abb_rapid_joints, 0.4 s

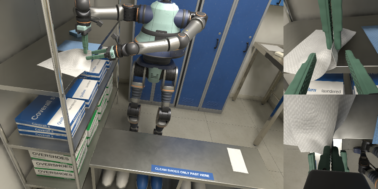R joints 85 63 -64 90 -93 112 -59, 448 -389 1119, 0 0 -100, -100 8 0, 2. L joints 77 -21 -91 47 -41 18 -63, 454 -368 1098, 9 -96 -25, -100 -9 0, 55. Torso joints 419. Camera 1379 -42 1541, -82 -2 -58, -10 99 9
T_ROB_R: MoveAbsJ [85.3,63.0,-64.0,89.8,-92.7,111.7,-59.4], vmax, fine, tool0;
T_ROB_R: g_MoveTo 2.4;
T_ROB_L: MoveAbsJ [77.2,-20.9,-90.9,46.9,-41.1,18.3,-63.2], vmax, fine, tool0;
T_ROB_L: g_MoveTo 54.9;
Set_torso [418.7];

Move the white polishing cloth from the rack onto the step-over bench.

T_ROB_R: g_MoveTo 5.0;
T_ROB_L: g_MoveTo 42.1;
